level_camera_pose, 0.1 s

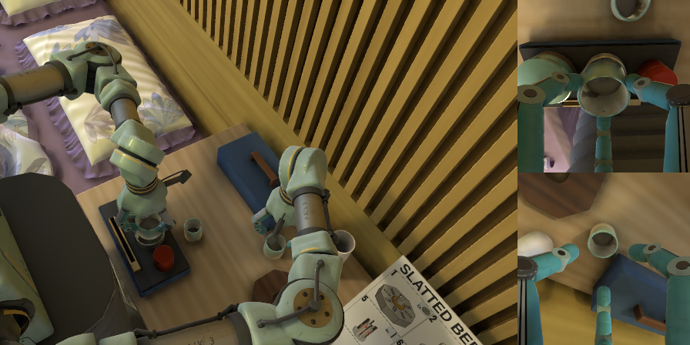R 160 861 446, -1 100 0, -57 0 82, 63, tips 0 -40 147, 34 20 146, -34 19 146. L -132 876 456, 0 100 0, 87 0 -49, 51, tips 0 34 146, 30 -17 146, -28 -16 146. Camera 1741, 11 82 57, 99 -13 0
R540715361499600500443500582063t500500500i500500500m500500500 L467719364500600500587500451051t500500500i500500500m500500500

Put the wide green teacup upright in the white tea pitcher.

Rm501500500 L467720364500600500587500451036t500476491i471519485m527518486
